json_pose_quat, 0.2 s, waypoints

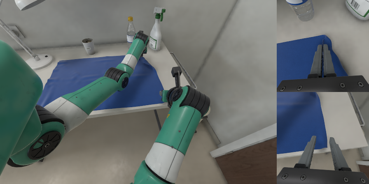R 392 362 177, 15 68 -72, 98 -22 0, 37. L 341 763 127, 8 65 -76, 99 -12 0, 3. Base. Head 80 50. Camera 213 76 559, 11 63 -77, 98 -17 0
{"right": {"position": [0.392, 0.362, 0.177], "rotation": [0.235, -0.724, -0.578, -0.294], "gripper": 0.037}, "left": {"position": [0.341, 0.763, 0.127], "rotation": [0.230, -0.702, -0.621, -0.262], "gripper": 0.003}, "base": [0.000, 0.000, 0.000], "head": [1.396, 0.874]}

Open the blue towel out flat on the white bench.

{"left": {"position": [0.349, 0.763, 0.144], "rotation": [0.234, -0.707, -0.608, -0.275], "gripper": 0.005}}
